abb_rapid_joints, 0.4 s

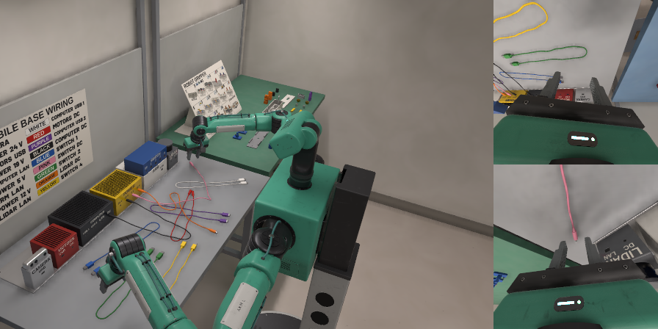R joints 90 60 -95 90 74 -79 69, 670 -456 62, 24 -18 -95, 60 80 0, 36. L joints 102 95 -89 126 92 -77 12, 457 448 175, 38 -14 -91, 34 94 0, 60. Torso joints 556. Base. Camera -152 1166 1178, 27 -80 -53, -92 -37 9
T_ROB_R: MoveAbsJ [89.9,59.9,-94.6,90.0,73.7,-78.5,69.2], vmax, fine, tool0;
T_ROB_R: g_MoveTo 36.3;
T_ROB_L: MoveAbsJ [102.3,95.0,-89.4,126.0,91.9,-77.4,11.6], vmax, fine, tool0;
T_ROB_L: g_MoveTo 60.0;
Set_torso [555.7];
Set_base [0.0,0.0,0.0];

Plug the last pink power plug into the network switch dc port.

T_ROB_R: MoveAbsJ [89.7,60.1,-94.5,89.7,73.6,-78.5,69.2], vmax, fine, tool0;
T_ROB_R: g_MoveTo 33.3;
Set_base [-0.1,0.0,0.0];
